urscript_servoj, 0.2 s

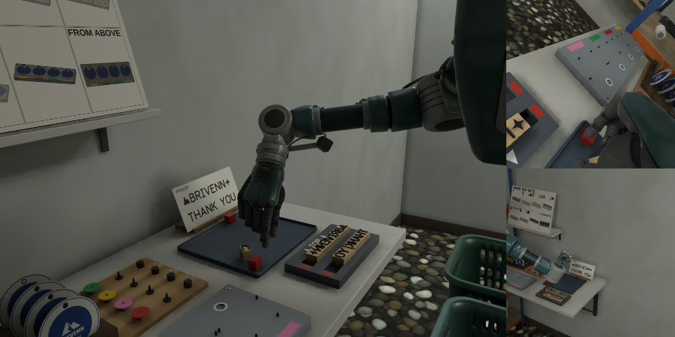R joints 25 56 -38 91 96 -77 -85, 429 -245 59, 1 0 -100, -16 99 0, 16, tips 15 25 124, 15 69 126, 7 43 74, -10 40 66, -22 39 60. Torso joints 780. Base. Camera 87 390 412, 49 -83 -29, -87 -50 -3
servoj([0.4283, 0.9841, -0.6631, 1.5928, 1.6821, -1.3391, -1.4882])
rq_move(212)
set_thumb([0.015, 0.025, 0.124])
set_index([0.015, 0.069, 0.126])
set_middle([0.007, 0.043, 0.074])
set_ring([-0.010, 0.040, 0.066])
set_little([-0.022, 0.039, 0.060])
set_torso([0.780])
set_base([0.000, 0.000, 0.0000])

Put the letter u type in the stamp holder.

servoj([0.5181, 0.9179, -0.7057, 1.5079, 1.6628, -1.4635, -1.6026])
rq_move(211)
set_middle([0.007, 0.044, 0.074])
set_little([-0.021, 0.039, 0.060])
